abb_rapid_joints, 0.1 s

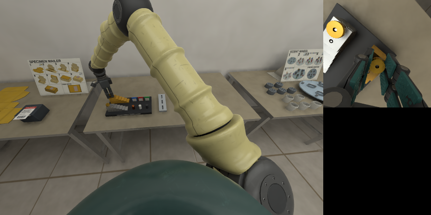R joints 123 -5 21 73 -19 -52 117, 883 18 103, 1 0 -100, 100 2 1, 24. Torso joints 655. Base. Head -28 47. Camera 120 -37 653, 60 -32 -73, -47 -88 0
MoveAbsJ [122.6,-5.3,21.1,73.3,-18.9,-51.6,117.0], vmax, fine, tool0;
g_MoveTo 24.1;
Set_torso [655.5];
Set_base [0.0,0.0,0.0];
Set_head [-28.0,47.2];

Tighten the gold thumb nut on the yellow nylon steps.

MoveAbsJ [123.4,-8.2,17.1,73.0,-13.0,-51.3,134.7], vmax, fine, tool0;
g_MoveTo 0.0;
Set_head [-27.9,47.2];
